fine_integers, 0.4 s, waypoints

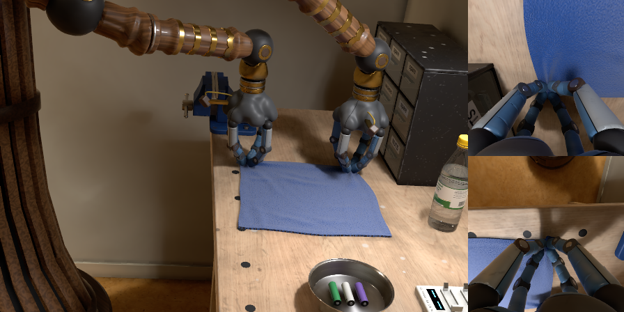R 513 400 902, 0 1 -100, 3 100 1, 9, tips 0 -11 180, 13 2 180, -1 17 179, -20 0 179. L 709 582 902, 0 0 -100, -2 -100 0, 10, tips 0 18 179, 11 3 180, -3 -12 180, -18 1 179. Camera 1332 -629 1586, -57 68 -46, 74 67 8
51348,40031,90164,-396,-31408,-106,867,0,-1133,17974,1302,178,18025,-109,1693,17893,-1999,47,17891,70898,58206,90175,-31402,263,26,1046,0,1848,17862,1107,261,18009,-252,-1157,18016,-1844,122,17867

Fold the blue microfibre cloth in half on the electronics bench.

51398,39951,89825,-412,-31403,-67,0,0,2092,15603,-2970,40,14337,18,-2726,14562,2005,-49,14840,70793,58136,89648,-31418,260,61,0,0,-1155,15876,-3111,-16,14377,-14,3047,14379,2370,-36,14744
